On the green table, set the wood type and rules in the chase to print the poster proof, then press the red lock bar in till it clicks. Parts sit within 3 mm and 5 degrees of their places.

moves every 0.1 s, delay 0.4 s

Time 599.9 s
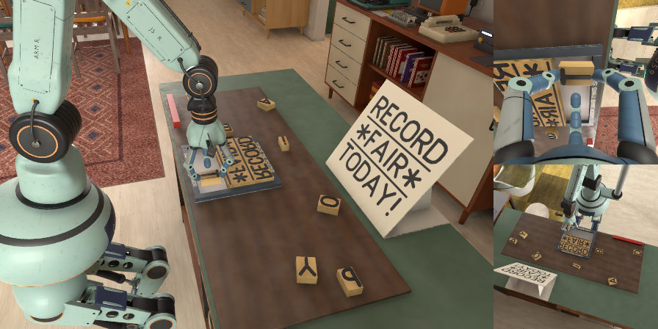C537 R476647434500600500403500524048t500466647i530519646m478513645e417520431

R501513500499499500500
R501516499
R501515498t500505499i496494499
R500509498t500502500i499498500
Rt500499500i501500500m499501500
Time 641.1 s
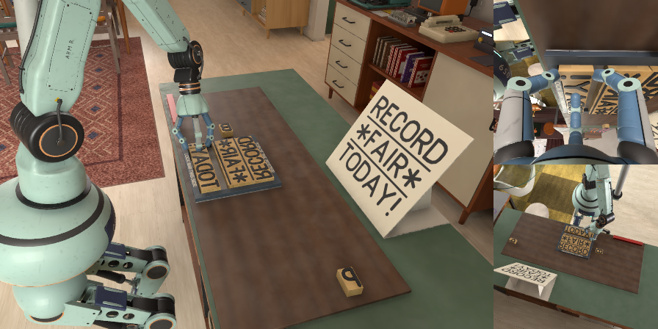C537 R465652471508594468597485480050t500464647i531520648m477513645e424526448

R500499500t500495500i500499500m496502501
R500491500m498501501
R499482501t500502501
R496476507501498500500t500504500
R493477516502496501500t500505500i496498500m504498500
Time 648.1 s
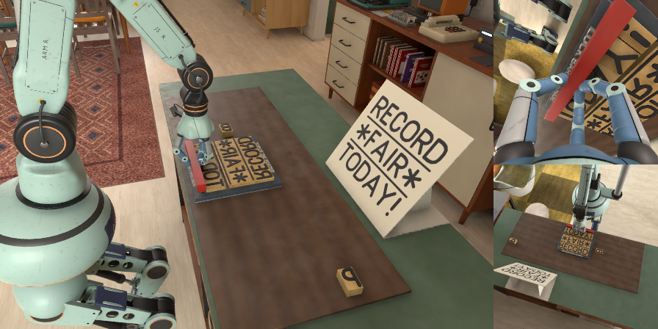C537 R468651450493600498596507528015t500479646i506511641m494511641e419521434

hold
R500500500
R500501499501500500500
R500502499
R500503500i489486491m510486491
hold
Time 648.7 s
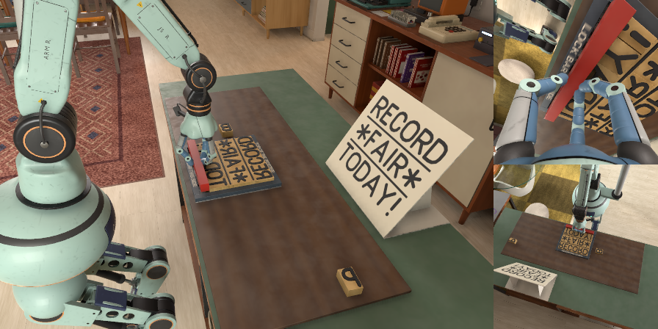C537 R469651451493600498596507528015t500479646i506511641m494511641e420522435

hold
hold
Rt500512495i494493496m506493496
R500498500t500500499i499500500m501500500
Rt500498500i502501500m498501500
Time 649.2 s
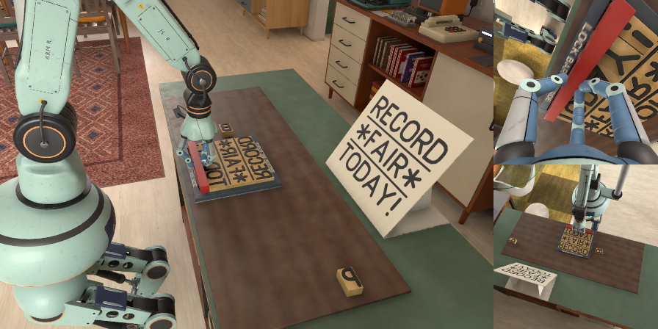C537 R469652451493600499596507528015t500479646i506511641m494511641e421522435

R500498500t500496500i504502500m496502500
R500494500t500492500i511504502m489504502
R500491500t500493500i514504503m486504503
R503492501501500495500i514503504m486503504
R506495503503500490500i510501503m490501503
R507497503503500488500i507501502m493501502
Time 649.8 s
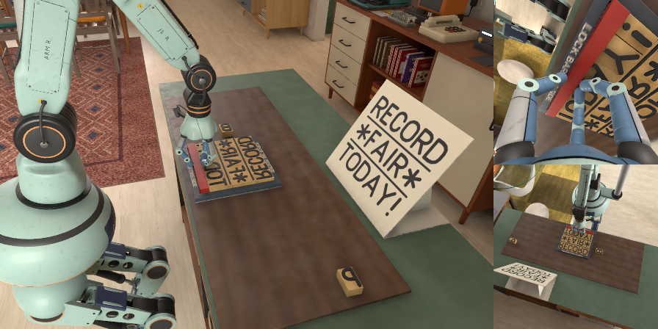C537 R469651451493600499596507528020t500475646i509512642m491512642e419521434

R507497503503500488500m496500501
R507497503504500488500
R507497502504500488500i501500500
R504501501
R501506501
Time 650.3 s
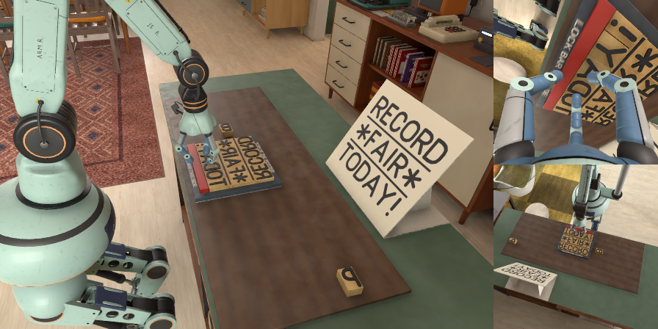C537 R472648452508600502596492528044t500469646i525515646m475515646e412519432

R501507500500500499500
R500505500
R500504500
R501505500
hold
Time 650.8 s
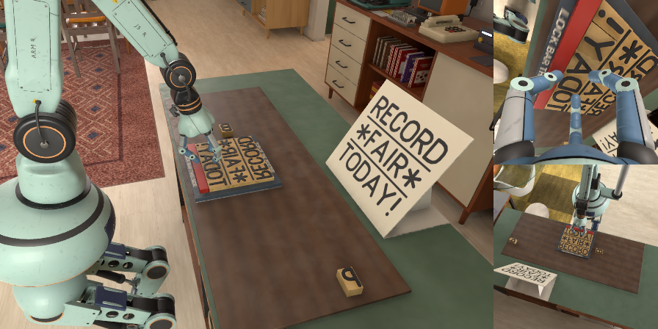C537 R475649453520598506594479527045t500469646i526516646m474515646e411519432

R501504500t500498502
Rt500497502
hold
R501502500t500496502
R501492500
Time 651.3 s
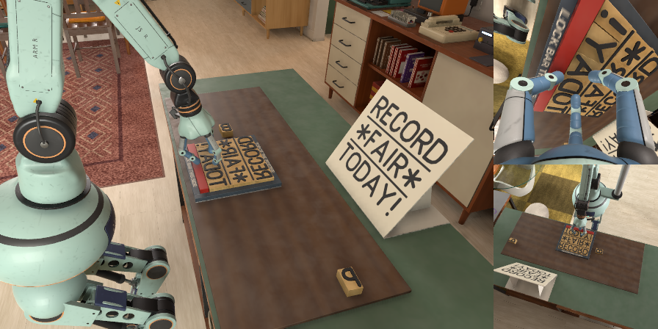C537 R474649453520598506594479527044t500471645i526516646m474515646e411519432

R499480499500500500500t500489502i506503500m494503500
R487465496498500506500t500487500i511506500m489506500
R476458493497500512500t500490499m490506500
R472456492496500514500t500496499
R476462493496500513500
R486477496497500509500
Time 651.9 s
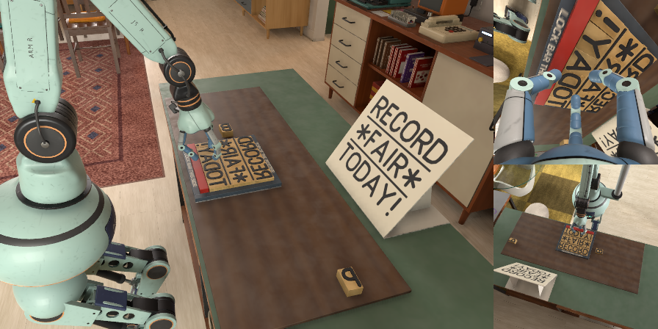C537 R474643452519598506594480527052t500464648i529517646m471516647e407518430

R495493498
hold
hold
hold
hold
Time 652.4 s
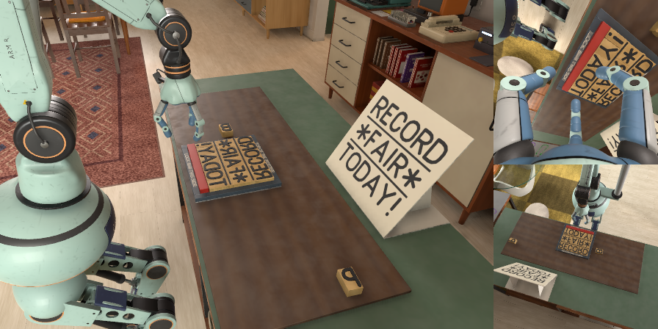C537 R462626449500600500596500528070t500457647i537521646m463521647e392516425

hold
hold
hold
hold
hold
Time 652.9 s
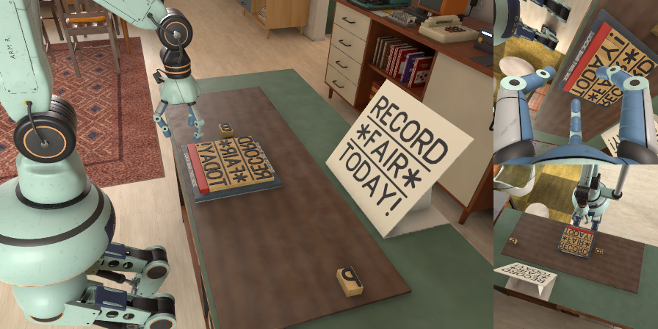C537 R462626449500600500596500528070t500457647i537521646m463521647e392516425

hold
hold
hold
hold
hold
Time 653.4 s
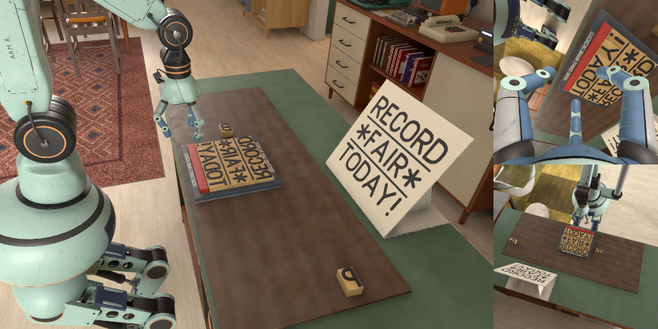C537 R462626449500600500596500528070t500457647i537521646m463521647e392516425

done
